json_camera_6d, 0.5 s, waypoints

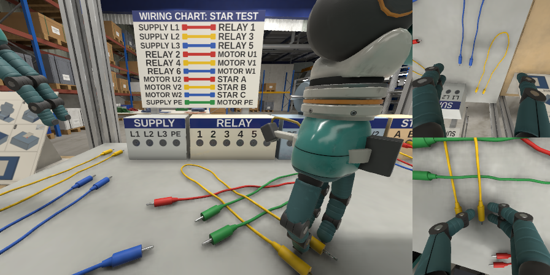R 131 120 188, 0 96 26, 83 -15 54, 22, tips 0 -20 145, 12 19 147, -12 19 147. L -309 -36 228, 0 90 44, -100 1 -1, 126, tips 0 75 145, 12 -74 147, -12 -74 147. Base. Head 0 15. Camera 183, 0 -97 -26
{"right": {"position": [0.131, 0.120, 0.188], "rotation": [-0.557, -0.217, 0.802, 0.831, -0.150, 0.536], "gripper": 0.022, "thumb": [0.000, -0.020, 0.145], "index": [0.012, 0.019, 0.147], "middle": [-0.012, 0.019, 0.147]}, "left": {"position": [-0.309, -0.036, 0.228], "rotation": [0.009, 0.441, -0.897, -1.000, 0.008, -0.006], "gripper": 0.126, "thumb": [0.000, 0.075, 0.145], "index": [0.012, -0.074, 0.147], "middle": [-0.012, -0.074, 0.147]}, "base": [0.000, 0.000, 0.000], "head": [0.000, 0.258]}

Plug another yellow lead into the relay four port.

{"right": {"position": [0.131, 0.124, 0.189], "rotation": [-0.557, -0.217, 0.802, 0.831, -0.150, 0.536], "gripper": 0.013, "thumb": [0.000, -0.016, 0.145], "index": [0.012, 0.014, 0.147], "middle": [-0.012, 0.015, 0.147]}, "left": {"position": [-0.309, -0.036, 0.228], "rotation": [0.008, 0.450, -0.893, -1.000, 0.007, -0.005], "gripper": 0.126, "thumb": [0.000, 0.075, 0.145], "index": [0.012, -0.074, 0.147], "middle": [-0.012, -0.074, 0.147]}, "base": [0.000, 0.000, 0.000], "head": [0.001, 0.258]}
